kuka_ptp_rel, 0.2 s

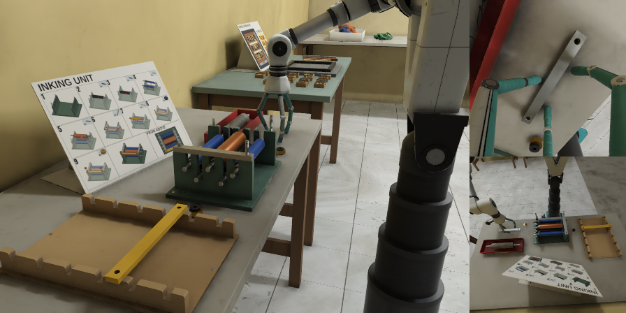R joints 103 85 -128 99 -94 64 18, 390 -479 16, 0 0 -100, -100 7 0, 70, tips 0 -20 199, 45 26 199, -45 26 200. Torso joints 369. Camera 179 836 457, 24 -90 -37, -97 -26 0

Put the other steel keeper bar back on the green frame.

PTP_REL {A1 -0.12, A2 0.00, A3 -0.03, A4 -0.01, A5 -0.03, A6 -0.15, A7 0.01}
GRIP(69.9)
